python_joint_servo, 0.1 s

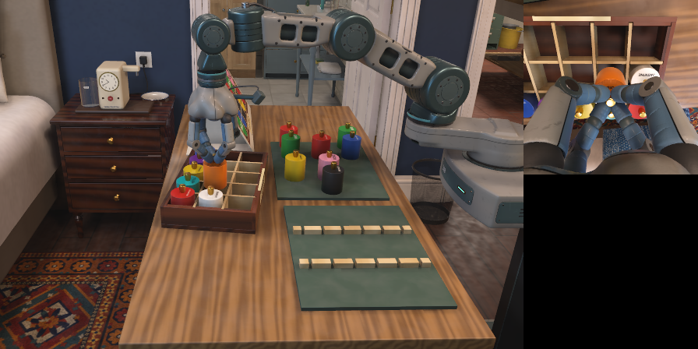R joints 16 -28 55 40 0 85 -25, 729 63 133, -2 0 -100, 79 61 -2, 9, tips 0 -15 155, 14 0 154, 0 13 154, -13 0 154. Torso joints 596. Base. Camera 684 1111 585, -5 -90 -43, -100 4 2
arm.servo_j([0.275, -0.481, 0.968, 0.700, -0.008, 1.491, -0.439])
arm.gripper.move(0.009)
arm.move_thumb(0.000, -0.015, 0.155)
arm.move_index(0.014, 0.000, 0.154)
arm.move_middle(0.000, 0.013, 0.154)
arm.move_ring(-0.013, 0.000, 0.154)
torso.move(0.596)
base.move(0.000, 0.000, 0.000)

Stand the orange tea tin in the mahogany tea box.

arm.servo_j([0.333, -0.561, 0.978, 0.691, 0.017, 1.481, -0.442])
arm.gripper.move(0.000)
arm.move_thumb(0.000, -0.010, 0.152)
arm.move_index(0.003, 0.001, 0.149)
arm.move_middle(0.000, 0.003, 0.149)
arm.move_ring(-0.002, 0.001, 0.148)
torso.move(0.598)
